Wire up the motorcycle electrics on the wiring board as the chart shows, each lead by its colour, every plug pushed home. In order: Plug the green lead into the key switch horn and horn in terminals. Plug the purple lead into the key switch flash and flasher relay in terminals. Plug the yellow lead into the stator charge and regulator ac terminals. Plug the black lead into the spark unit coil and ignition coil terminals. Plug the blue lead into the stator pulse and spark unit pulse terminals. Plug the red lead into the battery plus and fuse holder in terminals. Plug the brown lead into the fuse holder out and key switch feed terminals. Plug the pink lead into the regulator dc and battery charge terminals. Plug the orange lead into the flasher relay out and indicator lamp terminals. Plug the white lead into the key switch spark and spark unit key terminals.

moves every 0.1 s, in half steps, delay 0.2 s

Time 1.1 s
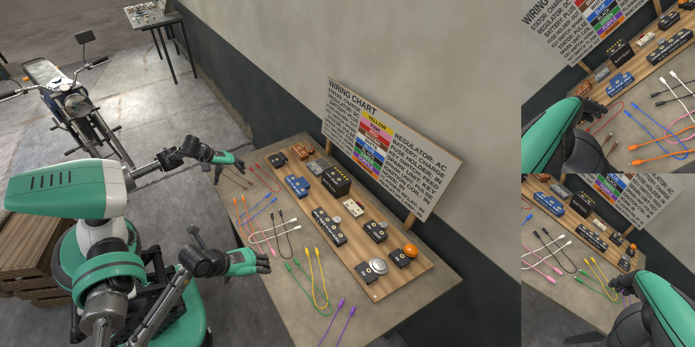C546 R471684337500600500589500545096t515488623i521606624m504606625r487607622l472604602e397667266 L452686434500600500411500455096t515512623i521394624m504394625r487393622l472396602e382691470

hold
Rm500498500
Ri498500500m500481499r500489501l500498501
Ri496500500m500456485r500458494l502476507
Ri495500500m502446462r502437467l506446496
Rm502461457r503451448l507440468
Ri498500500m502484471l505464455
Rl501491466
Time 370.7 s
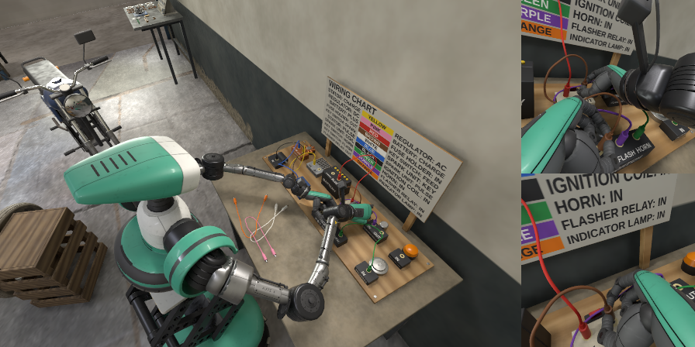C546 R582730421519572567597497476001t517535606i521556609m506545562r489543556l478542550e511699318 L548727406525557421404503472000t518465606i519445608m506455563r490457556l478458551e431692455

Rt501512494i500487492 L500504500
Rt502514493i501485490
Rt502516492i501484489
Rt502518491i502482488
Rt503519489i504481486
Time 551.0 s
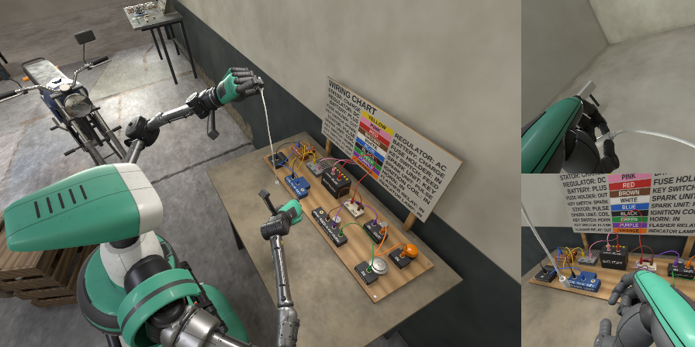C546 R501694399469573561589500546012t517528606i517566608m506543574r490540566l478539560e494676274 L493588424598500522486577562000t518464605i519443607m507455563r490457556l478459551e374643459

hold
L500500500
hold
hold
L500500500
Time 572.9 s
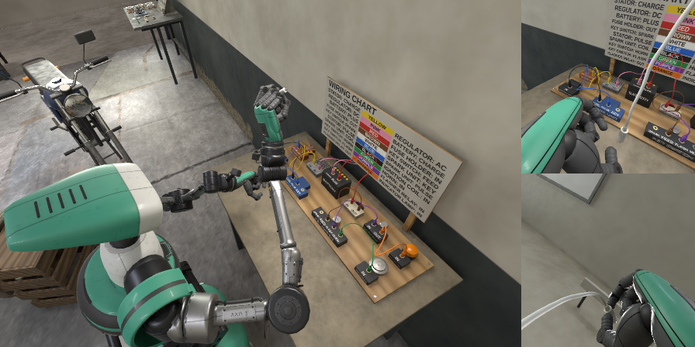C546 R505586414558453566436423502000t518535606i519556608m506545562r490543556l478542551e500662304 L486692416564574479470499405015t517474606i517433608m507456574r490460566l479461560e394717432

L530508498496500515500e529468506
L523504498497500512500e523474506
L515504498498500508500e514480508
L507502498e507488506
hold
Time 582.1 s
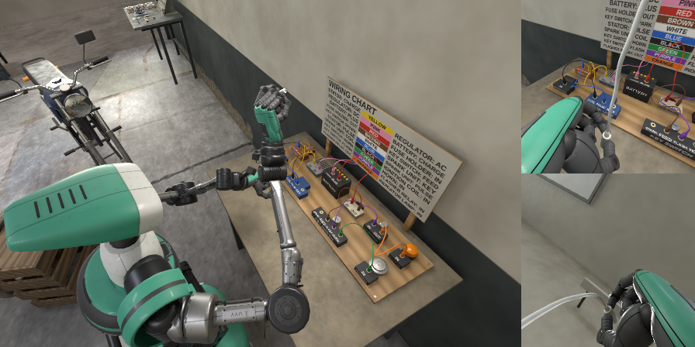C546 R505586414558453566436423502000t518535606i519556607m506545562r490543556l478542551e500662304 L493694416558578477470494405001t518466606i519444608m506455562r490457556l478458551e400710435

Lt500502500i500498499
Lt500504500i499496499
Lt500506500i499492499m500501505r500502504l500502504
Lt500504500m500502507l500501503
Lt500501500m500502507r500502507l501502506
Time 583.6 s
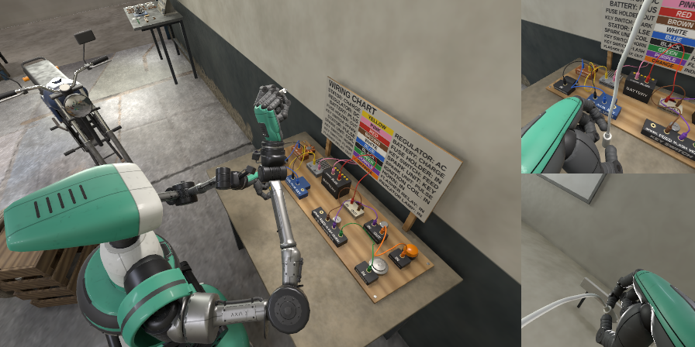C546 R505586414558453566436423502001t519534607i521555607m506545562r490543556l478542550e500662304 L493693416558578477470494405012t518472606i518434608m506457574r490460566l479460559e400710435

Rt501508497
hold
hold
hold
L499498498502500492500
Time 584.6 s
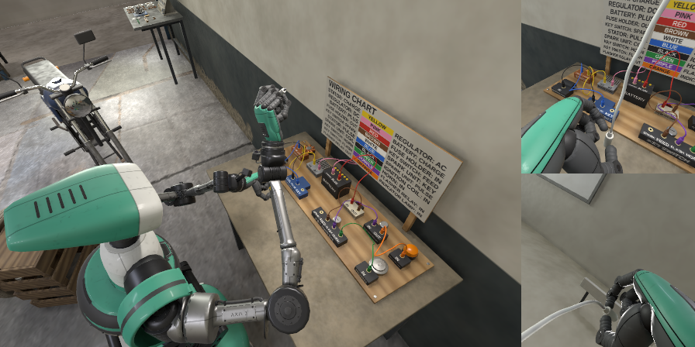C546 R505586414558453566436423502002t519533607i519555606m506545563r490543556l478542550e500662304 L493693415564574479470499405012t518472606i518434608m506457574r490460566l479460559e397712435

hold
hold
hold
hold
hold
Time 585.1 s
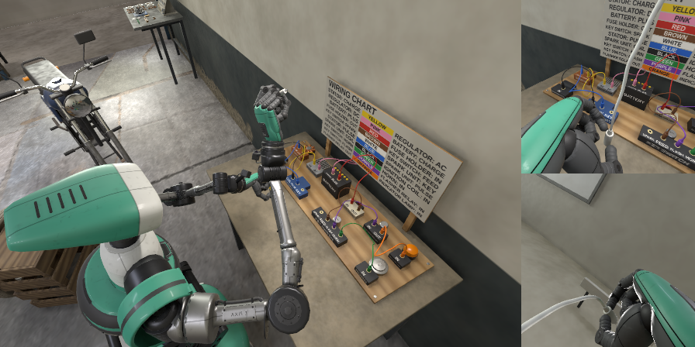C546 R505586414558453566436423502002t519533607i519555607m506545563r490543556l478542550e500662304 L493693416565573480470500405012t518472606i518434608m506457574r490460566l479460559e397712435

hold
hold
hold
hold
hold
hold
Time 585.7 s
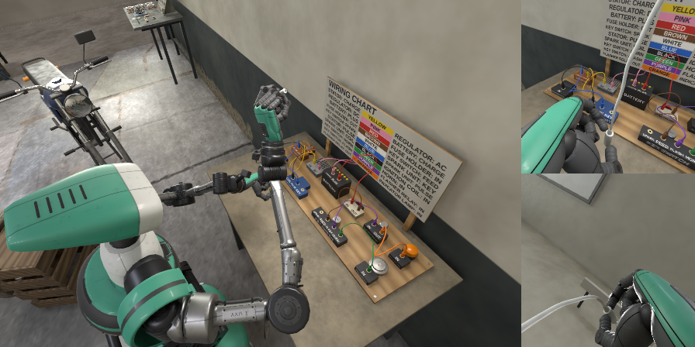C546 R505586414558453566436423502002t519533607i519555607m506545563r490543556l478542550e500662304 L493693416565573480470500405012t518472606i518434608m506457574r490460566l479460559e397712435

hold
L504500501
L508500502
Rt500510495i501494497 L508500502
hold
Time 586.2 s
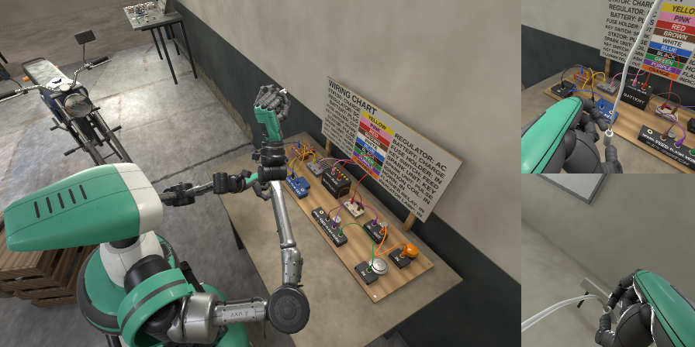C546 R505586414558453566436423502002t519533607i519555607m506545563r490543556l478542550e500662304 L493693416565573480470500405012t518472606i518434608m506457574r490460566l479460559e397712435

hold
hold
hold
hold
hold
hold
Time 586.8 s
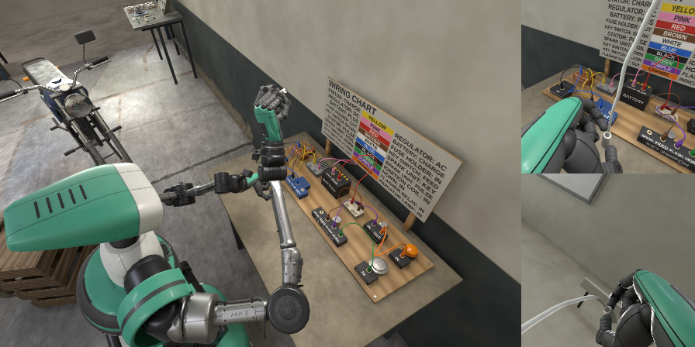C546 R505586414558453566436423502001t519534607i519555607m506545563r490543556l478542550e500662304 L494693416565573480470500405012t518472606i518434608m506457574r490460566l479460559e397712435

Lt499495500i500505500
L499498502
Lt500496500i500505500
Li501505500
Li501505500
Lt500498500i500505500
Lt500501500i500501500
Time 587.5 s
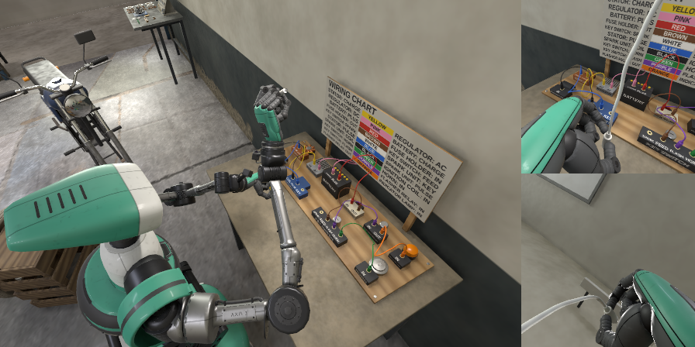C546 R505586414558453566436423502001t519534607i519555607m506545563r490543556l478542550e500662304 L494693416565573480470500405004t517467606i518440608m506457574r490460566l479460559e397712435

Lt501494497i501506496m500500499r500500499l500500499
Lt502486492i503513491m500500497r500500497l500500497
Lt502482490i503516489m500500497
Lm500500497r500500497l501500498
L498500499t502481489i504518488m500500497r500500497l501499498
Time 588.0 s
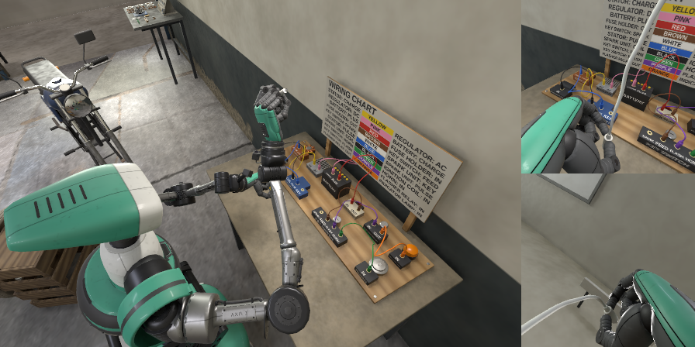C546 R505586414558453566436423502001t519534607i519555607m506545563r490543556l478542550e500662304 L494693416565573480470500405002t518466606i518443608m506457573r490460564l479460558e397712435

Lm500500497l501499498
Lm500500497r500500497l500500498
L500498500m500500497l500500498
Lm500500497r500499497l500500498
hold
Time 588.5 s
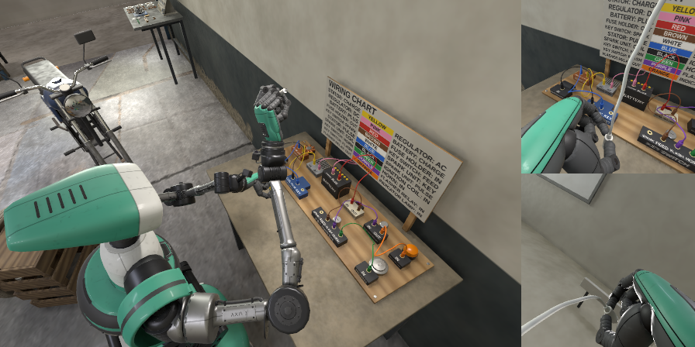C546 R505586414558453566436423502001t519534607i519555607m506545563r490543556l478542550e500662304 L494693416565573480470500405001t518466606i518443608m506457567r490460560l479460554e397712435

Lm500499498r500499498l500499498
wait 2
Lt501486492i503513492r500499500
Rt501510494 Lt500496498i501504498r500499500
L498500499t500501500i500499500r500500501
Lt500502500r500501500
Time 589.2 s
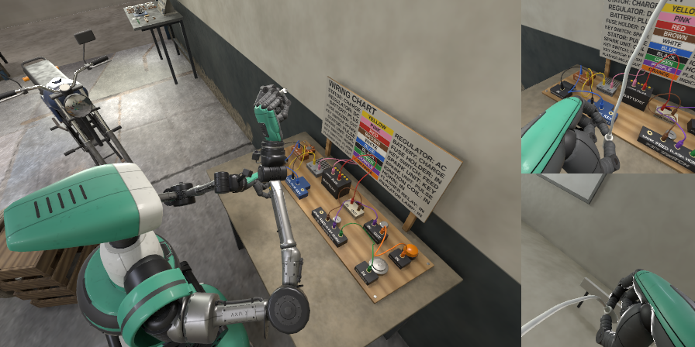C546 R505586414558453566436423502001t519534607i519555607m506545563r490543556l478542550e500662304 L494693416565573480470500405002t518466606i518443608m506456564r490458557l478459551e397712435

Lt500503501i499498500
Lt500503500i499497500
Lt500506500i499493500m500501502r500500502l500501501
Lt500503500m500501506r500501504l501503503
Lt500501500m500500506l500502505
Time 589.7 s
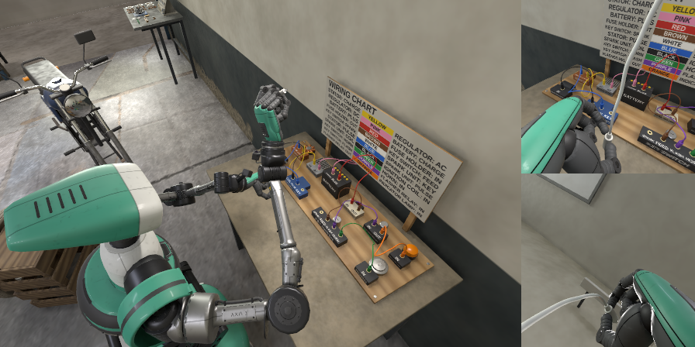C546 R505586414558453566436423502001t519535606i519556607m506545563r490543556l478542550e500662304 L494693416565573480470500405007t518470607i518439608m506456564r490459557l478459551e397712435

Lm500500506r500500505
Lm500500505r500500504l501500503
Lr500499503l501500502
L500500500r500500502
Lr499500502l500500502
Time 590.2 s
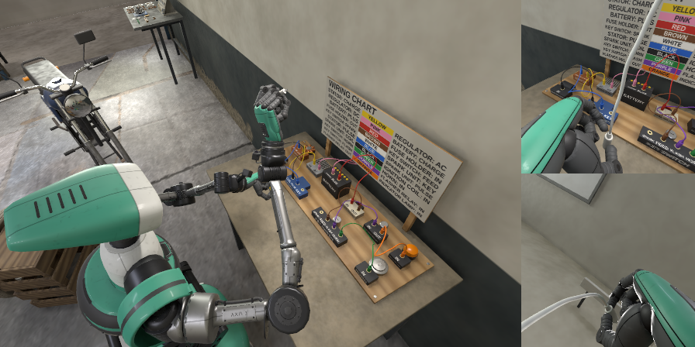C546 R505586414558453566436423502001t519535606i519556607m506545563r490543556l478542550e500662304 L494693416565573480470500405011t518472607i517434608m506457573r491460564l479461557e397712435

L502502499
Lr500500501
Ll500500501
hold
Rt500508497 Lm500500501
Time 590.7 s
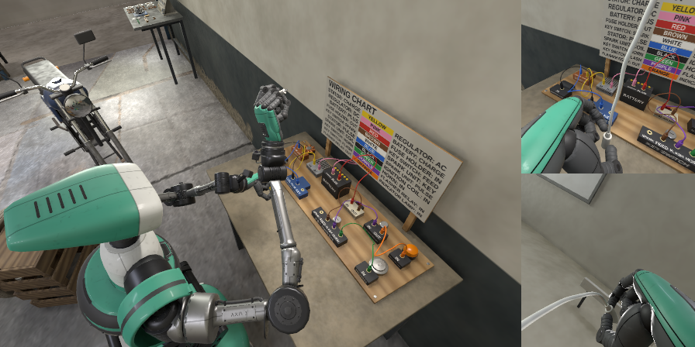C546 R505586414558453566436423502000t519535605i519556607m506545563r490543556l478542550e500662304 L494694416565573480470500405011t518472607i517434608m506457574r490460566l479461559e397712435

hold
hold
hold
hold
hold
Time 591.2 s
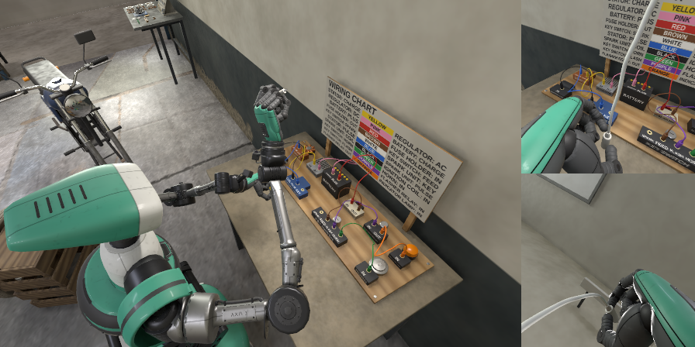C546 R505586414558453566436423502000t518535606i519556608m506545563r490543556l478542550e500662304 L494694416565573480470500405011t518472607i517434608m506457574r490460566l479461560e397712435

hold
Lt500495500i501505500
Li501506500
L498498499i501506500
Li501506500
Lt500499500i501506500
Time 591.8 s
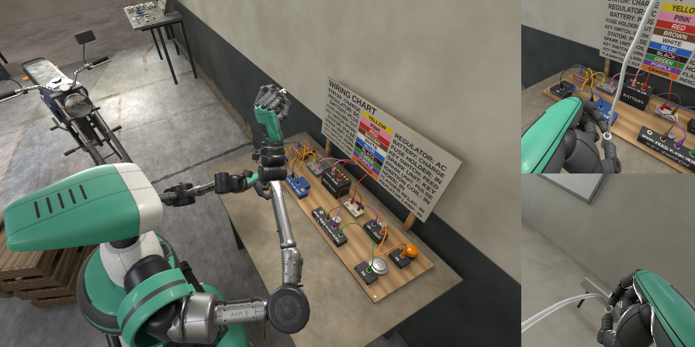C546 R505586414558453566436423502000t518535606i519556608m506545563r490543556l478542550e500662304 L494693416565573480470500405004t518467607i518440608m506457574r490460566l479461560e397712435

Lt500501500i500501499
Lt500496497i500505496m500500499r500500499l500499499
Lt501488493i502511492m500500497r500500497l501500498
Lt502482489i504516489l501500497
Lt502484491m500500497r500500497l501500497
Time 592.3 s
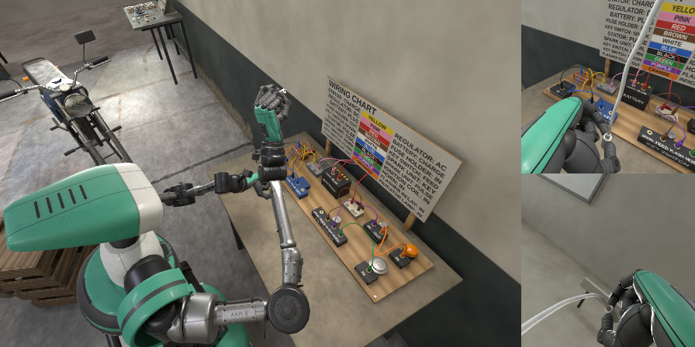C546 R505586414558453566436423502000t517535605i519556608m506545563r490543556l478542550e500662304 L494693416565573480470500405001t518466605i519444607m506457573r490460565l479461559e397712435

Lt502483492i503517490m500500497r500500497
L500500500m500500497r500500497l500500498
Lm500500497r500500497l500500498
L498500499t502483491i503517489m500500497r500500497l500499498
hold
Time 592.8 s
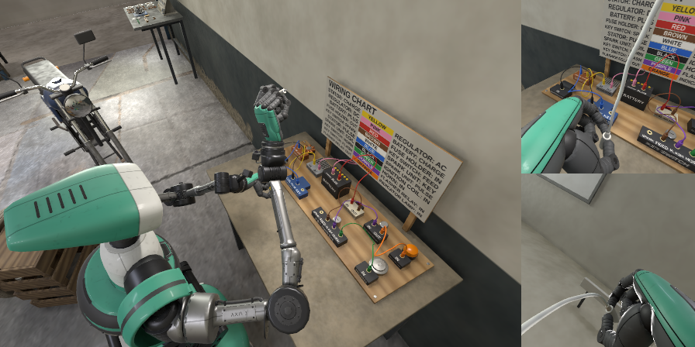C546 R505586414558453566436423502000t517535605i519556608m506545563r490543556l478542550e500662304 L494693416565573480470500405000t518465605i519445608m507456569r490460561l479461555e397712435

L498500499m500500497r500499498l500499498
hold
hold
Li503517488m500499498r499499499l500499499
hold
hold
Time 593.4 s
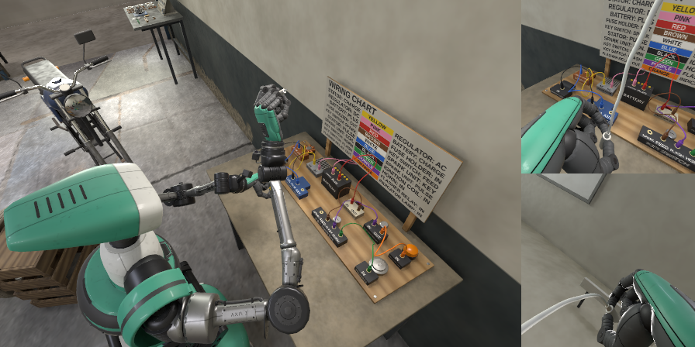C546 R505586414558453566436423502000t517535605i519556608m506545563r490543556l478542550e500662304 L494694416565573480470500405000t517465605i519445608m507456564r490459557l479459552e397712435

L500494500t503484491r500499499
Rt502507497 L500486500
L499482510500502500500
L499486527500504500500
R499506502499500504500 L498496545498506499500
R500516506501500513500 L497504557498508499500e464500527
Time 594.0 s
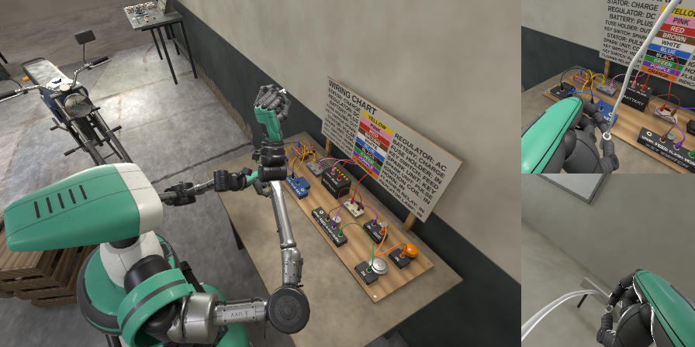C546 R505586414559453566436423502000t518535606i519556608m506545563r490543556l478542550e500662304 L494691417565573479469500405000t517465605i519445608m507455563r490458556l478459551e398711435

R503530511500500523500 L496510569501510498500e454500531
R502542515500500531500 L496514578501512498500e450500530
R504550518501498535500 L494520590500514500500e448502530
R503554519502498540500i501492496 L494520600499514498500e448498530
R505556520501500542500 L495520604499514498500
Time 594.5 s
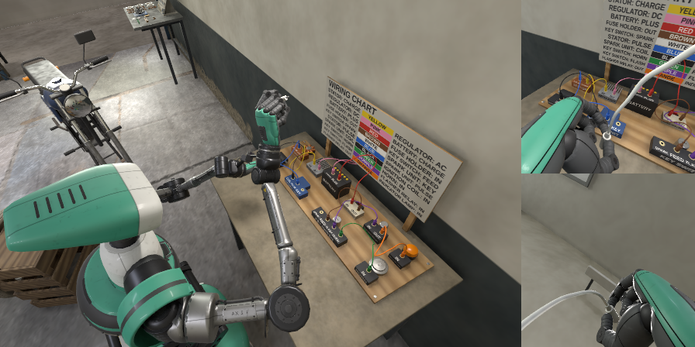C546 R506593416565464566450414502000t518535606i519556608m506545563r490543556l478542550e500664305 L493693433563573473461500408000t517465605i519445608m507455563r490458556l478459551e389711441

R505554518501500542500t502509496i502491495 L498520601499514498500
R506556516500500539500t501511495i502489494e498514522 L498516591501514498500
R508554517502500540500t501508496i502492495e498512522 L499514581500512500500
R510556517502500540500 L498510568500510500500
R509558521501498542500t502510495i502490494 L497508555501508498500
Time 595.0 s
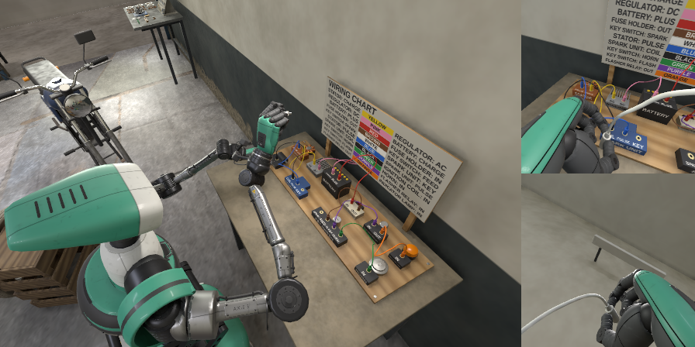C546 R508610422574490567486401501000t518535605i519556607m506545563r490543556l478542550e500669312 L492699460559572464449499414000t517465605i519445608m507455563r490458556l478459551e378709448

R509558519499500541500t502508496i501492495 L497506543501504498500
R508554517499500541500t502507497 L496504530500504500500
R508552517501500542500e493516525 L498502516500502500500
R510554517502498540500i500492496e491514525
R510556517502500540500e492518523
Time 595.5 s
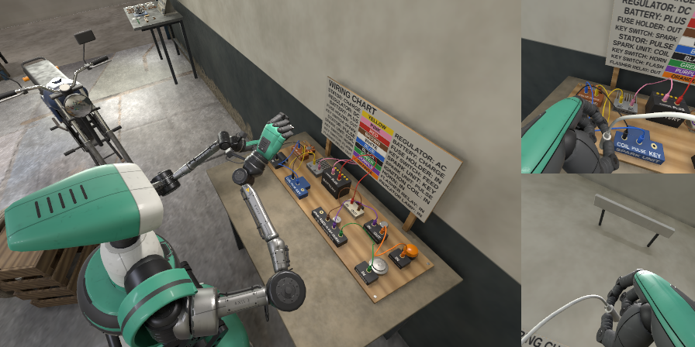C546 R510626427571517568522403501000t519535605i520556607m506545563r490543556l478542550e498675319 L491700470558572461444499417000t517465605i519445608m507455563r490458556l478459551e376707450

R512556516501500542500i501493496
R512556518499500541500
R512556518500498539500
R509560519502498540500
R511558520501500542500e490518520
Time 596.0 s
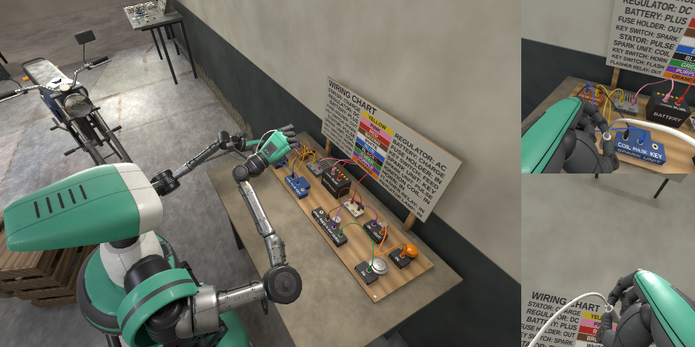C546 R512640431562538569552415501000t519535605i520556608m506545563r490543556l478542550e496679324 L491700470558572461445499417000t517465605i519445608m507455563r490458556l478459551e376707450

R511560520501500542500e491514518
R512562518500500539500t501508497i501491495
R511572520500498539500t501507497i501492495
R513578522501498542500 Lt504484492r500499500
R515592523501500542500e485534508
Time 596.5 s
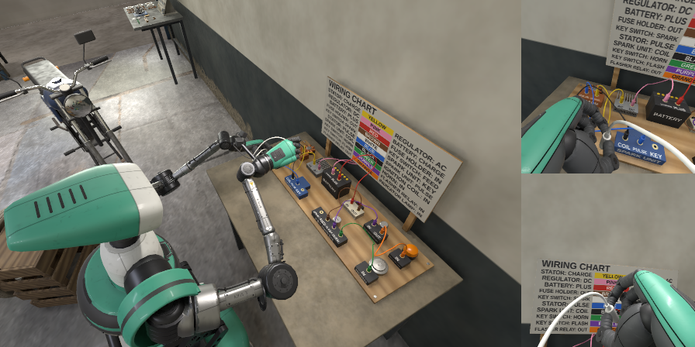C546 R515658436542558570581441501000t519535605i520555608m506545563r490543556l478542550e493686329 L491700470558572461445500417000t517465605i519445608m507455563r490458556l478459551e376707450

R513600522500500539500t501507498e487534503
R513610520501498535500e486540498
R511614520501498534500t501507497e482544497
R511616522500500531500e480542499 L500498500
R510612523500500529500t501509496i500491495e481536503
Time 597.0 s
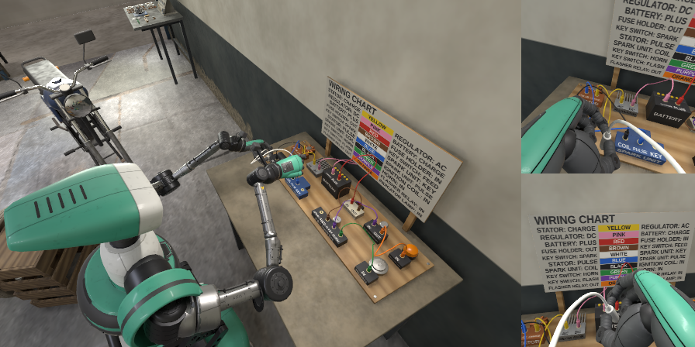C546 R518685442520568570596471501000t519535606i520555607m506545563r490543556l478542550e489696330 L491700469558572461445499417000t519465605i519445608m507455563r490457556l478459551e376707450

R510612523501500527500t501511495i501490494e481534503
R513608522501500525500t501512494i502488493e480530505
R518598519501500521500t501514493i502487492e482522505
R522582516500500515500t502515492i501485490
R525562515500498508500t503516491i503485489
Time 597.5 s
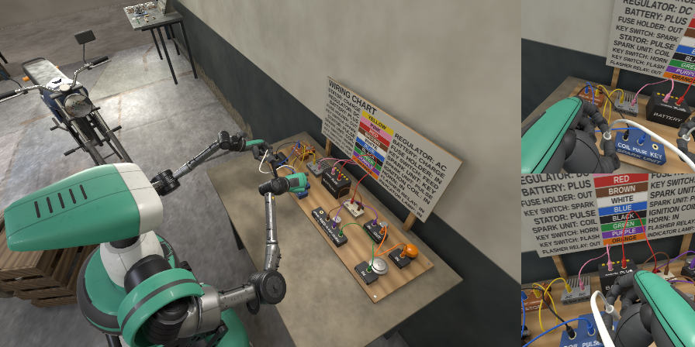C546 R520713448503571570600494501000t518536605i520555607m506545563r490543556l478542550e484703331 L492700470558572461445500417000t519465605i519445608m507455563r490457556l478459551e376707450

R526548511i503485490
R523534508500500500500t503517491i504484490
R517522507t502517492
R509510505t501512495i502488493m500500499
Rt501507498i502492496r500500499l500501500
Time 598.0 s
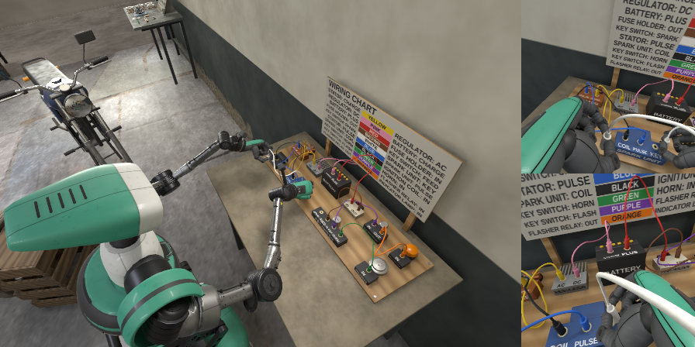C546 R526725451500571570600498502000t519537605i519554607m506545563r490543556l478542550e482705334 L492700470558572461445499417000t519465605i519445608m507455563r490457556l478459551e376707450

Ri501492496
hold
Rt501508496m500500501l501500500
hold
hold
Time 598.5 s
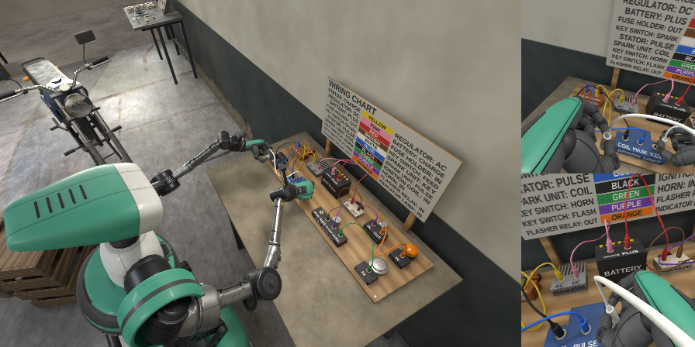C546 R526725451500571570600497502000t519535606i519555608m506545562r490543555l478543550e481705334 L491700470558572461445499417000t519465605i519445608m507455563r490457556l478459551e376707450

hold
hold
hold
Li503517487
R499502504502500499500
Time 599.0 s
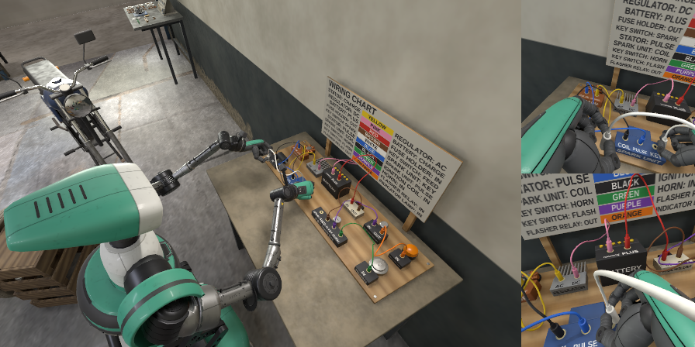C546 R526725451500571570600497502000t519535606i519555608m506545563r490543555l478542550e481705334 L491700470558572461445499417000t519465605i519445608m507455563r490457556l478459551e376707450

R500510515505500495500
R502516523508500494500
R501514519
R500508506
R500506500502500499500
R501506498
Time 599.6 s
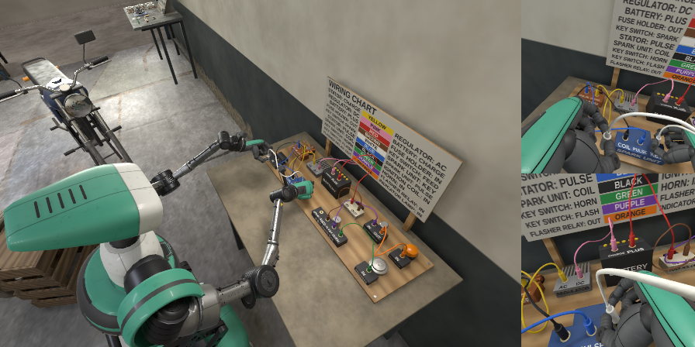C546 R527728455502568573600495502000t519535606i519555608m506545563r490543555l478542550e479705337 L491700470558572461445499417000t519465605i519445607m507455563r490457556l478459551e376707450

R501508498
R498508499
hold
Rt500509496i502491495r500500501
R501504498t500511495i502489494
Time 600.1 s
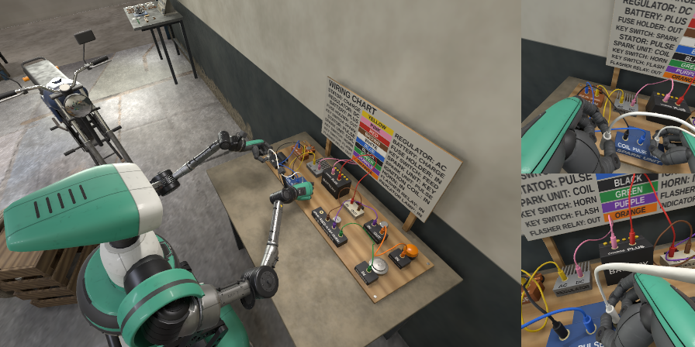C546 R527729455503567574600494502000t519536606i519555607m506545563r490543555l478542550e479706336 L491700470558572461445500417000t519465605i519445607m507455563r490457556l478459551e376707450

Rt500513493i502488492
Rt501515492i502486491
Rt501516491i501485490
Rt501516491i502486491
Rt501511494i502491495
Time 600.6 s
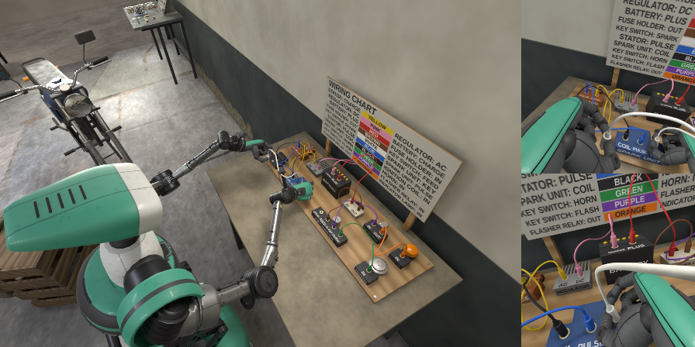C546 R527730455503567574600494502000t519540604i520550605m506545563r490543556l478542550e479707336 L491700470558572461445499417000t519465605i519445607m507455563r490457556l478459551e376707450

Ri502490495
Rt501512494
Rt501511494
Rt500507496i501496497m500500502r500499502l501499502
R501498498499500502500t499498500i499506500m500499505r500499503l501499503
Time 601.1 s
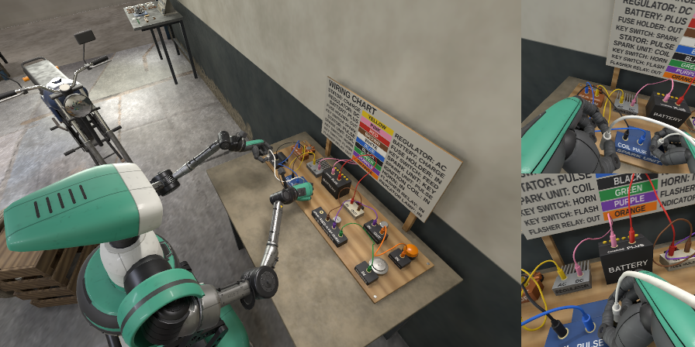C546 R527730455503567574600494502000t519540605i520550606m506545563r490543556l478542550e479707336 L491700470558572461445500417000t519465605i519445607m507455563r490457556l478459551e376707450

Rt499491501i498513501m500497508r500498508l501498505
R501498496499500504500t499490502i498512501m500499509r500499505l500498507
R499498496i499508501m500500507l501498506
R499496496501500504500t500497500r500500502l500499503
R500496494500500506500l500500501
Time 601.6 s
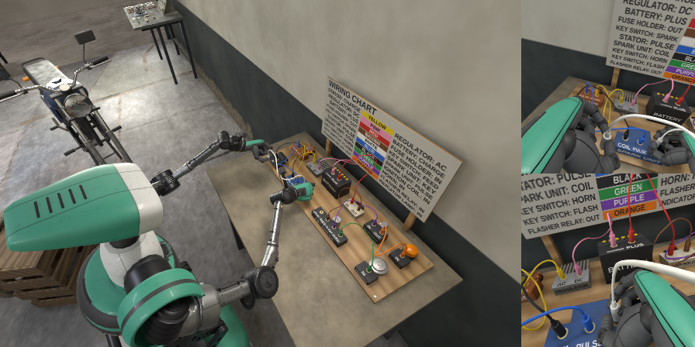C546 R527730454501568573600496502006t518532607i518562607m507543572r490541563l479539557e479706336 L491700470558572461445499417000t519465605i519445607m507455563r490457556l478459551e376707450

R500496492500500508500r500500502
R503494490500500508500r500499501
R502494492500500508500r500499501
R502496492500500508500r500499501
R500496494
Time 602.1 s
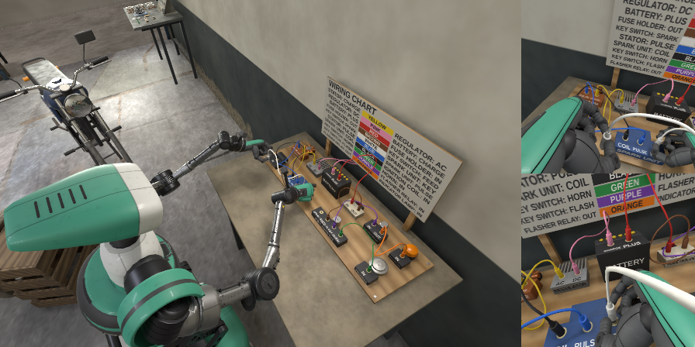C546 R527729453497568574600502502009t518530606i518564608m507543574r490541565l479539559e480706335 L491700470558572461445499417000t519465605i519445607m507455563r490457556l478459551e376707450

R499498496499500504500
hold
hold
hold
hold
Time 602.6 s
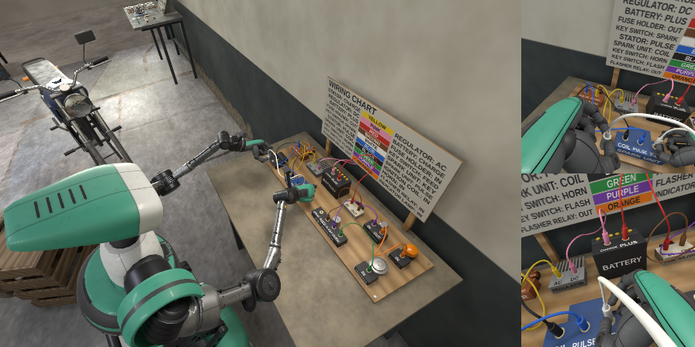C546 R527729452495568573600506502009t518530606i518564608m507543574r490540566l479539559e481706334 L491700470558572461445499417000t519465605i519445607m507455563r490457556l478459551e376707450

R499500502t500505500i500495500
R501500502
R501500502i501495500
Ri501495500
Rt500497500i500499500
Rt501504497i501494496m500500498r500501499l500500499
Rt501513492i502488492m500500497r500500497l501500497
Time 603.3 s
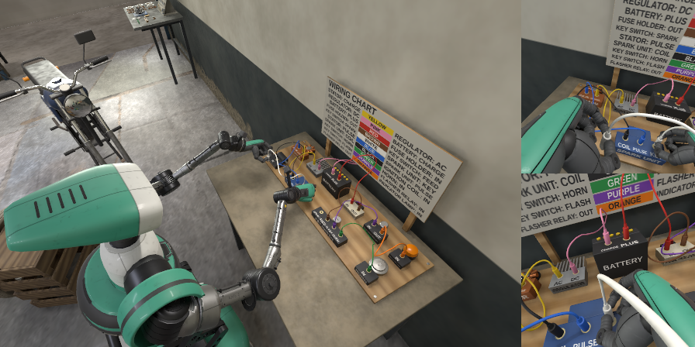C546 R527729452495568573600506502002t518534607i518559608m507543574r490540566l479539559e480706335 L491700470558572461445499417000t519465605i519445607m507455563r490457556l478459551e376707450

Rt502518490i503485490m500500497
Rt502517490m500500497r500500497l501501497
Rt502519489i504483489m500500497r500500497
Rm500500497r500500497l500500498
Rm500500497r500500497l500500498
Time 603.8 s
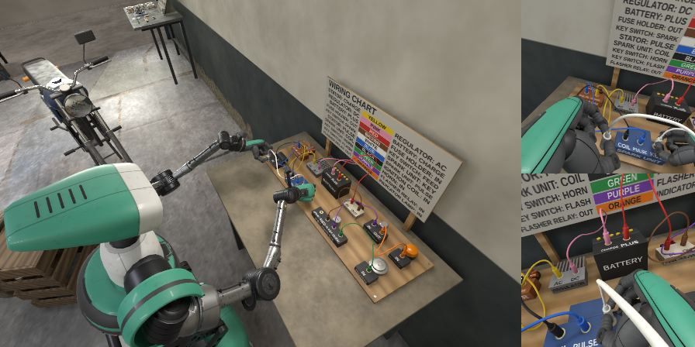C546 R527729452495568573600506502001t518535606i519558607m507543570r490540562l479540556e480706335 L491700470558572461445500417000t519465605i519445607m507455563r490457556l478459551e376707450

Rm500500497r500500497l500500498
hold
Rm500500497r500501498l500501498
R496502499498498499500
R496504499496498501500e504494499
R496508499494500500500i504482489m500501499r499501499l500501499e504492501
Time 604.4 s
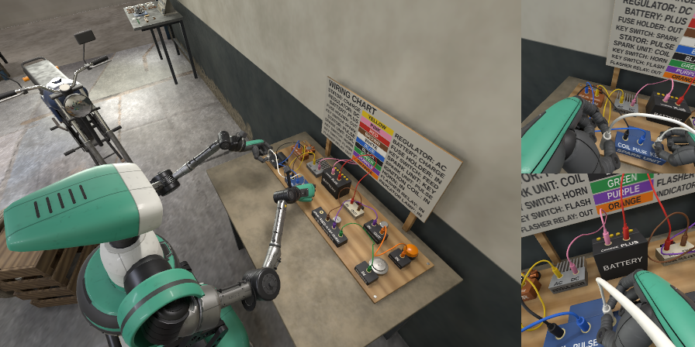C546 R527729452495568573600506502001t518535606i518558608m507544565r491541558l479541552e481706335 L491700470558572461445500417000t519465605i519445607m507455563r490457556l478459551e376707450

R498510499
R496514499
R496518499m500501499r500502499
R498520499
R498522499
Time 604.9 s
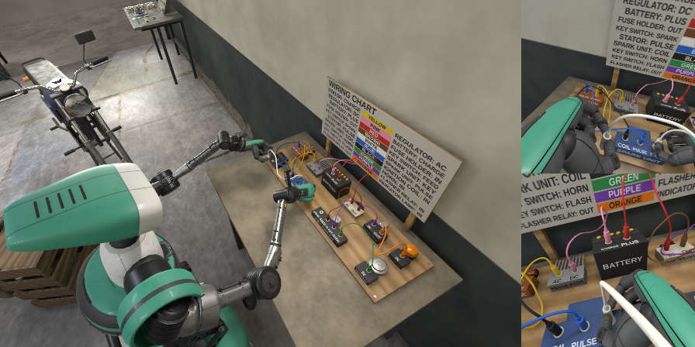C546 R527730452495570571600505502001t518535606i518558608m507544563r490542556l478542551e481705335 L491700469558572461445500417000t519465605i519445607m507455563r490457556l478459551e376707450

R498524501
R498526501
hold
hold
R496512499t500514492i503486492
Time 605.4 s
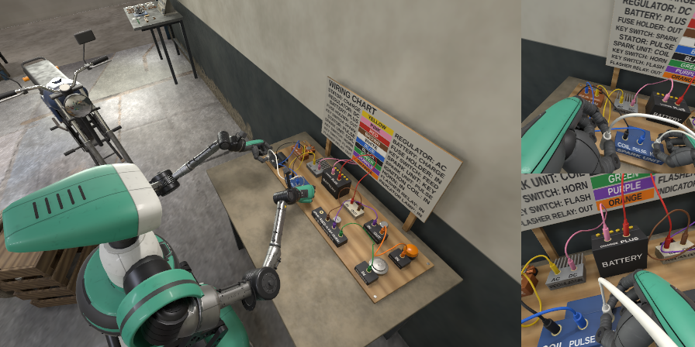C546 R527731452495570572600505502002t519535606i518558608m507545562r490543556l478542551e481705335 L491700469558572461445500417000t519465605i519445607m507455563r490457556l478459551e376707450

R496504499t500505498i501495498 Lt502484493i504518487
R496498501t500499500i500501500
R496494499t500498500
R497488487t500497501i500502500
R501480473t500497500i499502500
